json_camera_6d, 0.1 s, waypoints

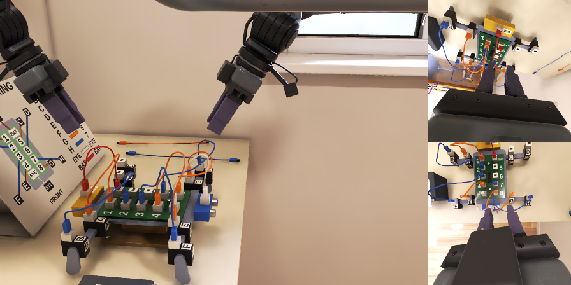R 4 -39 815, -51 80 32, -2 -39 92, 31. L -274 -39 809, 50 80 34, -2 -38 92, 25. Base. Camera 504, 0 -92 -38
{"right": {"position": [0.004, -0.039, 0.815], "rotation": [-0.862, -0.461, -0.210, -0.018, -0.387, 0.922], "gripper": 0.031}, "left": {"position": [-0.274, -0.039, 0.809], "rotation": [-0.866, 0.468, 0.175, -0.022, -0.385, 0.923], "gripper": 0.025}, "base": [0.000, 0.000, 0.000]}

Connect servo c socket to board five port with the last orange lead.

{"right": {"position": [0.004, -0.038, 0.817], "rotation": [-0.866, -0.460, -0.196, -0.003, -0.387, 0.922], "gripper": 0.031}, "left": {"position": [-0.274, -0.039, 0.808], "rotation": [-0.863, 0.472, 0.182, -0.015, -0.384, 0.923], "gripper": 0.025}, "base": [0.008, -0.001, -0.004]}
